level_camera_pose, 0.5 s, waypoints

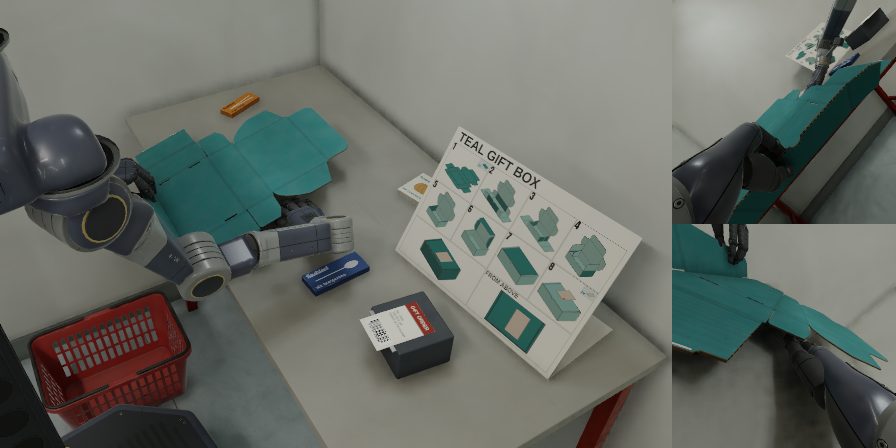R -92 1010 1090, -15 95 29, -43 -32 84, 28, tips 55 104 74, 27 140 101, 4 153 102, -17 145 97, -40 123 85. L -441 944 1171, 49 85 20, -84 52 -13, 0, tips 16 -43 124, 21 -56 126, 4 -52 125, -12 -47 120, -27 -50 109. Base. Camera 1774, 0 66 75, 100 0 0
R477752523485595529457468584028t500500500i500500500m500500500r500500500l500500500 L390736543549585520416552487000t500500500i500500500m500500500r500500500l500500500 B500500500

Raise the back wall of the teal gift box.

R473752529484595528455468583028i500503496 L390736543549585520415552487000t496463477i498532482m501507496r501502499
